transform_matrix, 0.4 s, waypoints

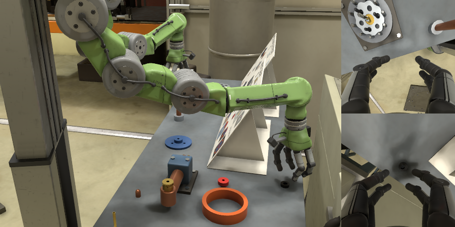R 640 -134 57, 7 -1 -100, -35 94 -3, 48, tips 19 -26 146, 18 38 146, -18 25 146, -18 -24 145. L 355 545 119, 0 0 -100, -64 -77 0, 55, tips 19 45 147, 18 -26 146, -18 -59 147, -18 59 146. Base. Camera 216 -1091 699, 6 91 -41, 100 -8 -2
right matrix: -0.935 -0.349 0.071 0.640 -0.350 0.937 -0.009 -0.134 -0.063 -0.033 -0.997 0.057; gripper: 0.048; thumb: 0.019 -0.026 0.146; index: 0.018 0.038 0.146; middle: -0.018 0.025 0.146; ring: -0.018 -0.024 0.145
left matrix: 0.769 -0.639 0.000 0.355 -0.639 -0.769 0.000 0.545 0.000 0.000 -1.000 0.119; gripper: 0.055; thumb: 0.019 0.045 0.147; index: 0.018 -0.026 0.146; middle: -0.018 -0.059 0.147; ring: -0.018 0.059 0.146
base: 0.000 0.000 0.000

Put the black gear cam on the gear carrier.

right matrix: -0.898 -0.440 0.002 0.639 -0.440 0.898 -0.004 -0.117 0.000 -0.004 -1.000 0.055; gripper: 0.036; thumb: 0.019 -0.025 0.146; index: 0.018 0.026 0.146; ring: -0.018 -0.025 0.146
left matrix: 0.769 -0.639 0.000 0.356 -0.639 -0.769 -0.002 0.546 0.001 0.001 -1.000 0.119; index: 0.018 -0.025 0.146; ring: -0.018 0.059 0.147
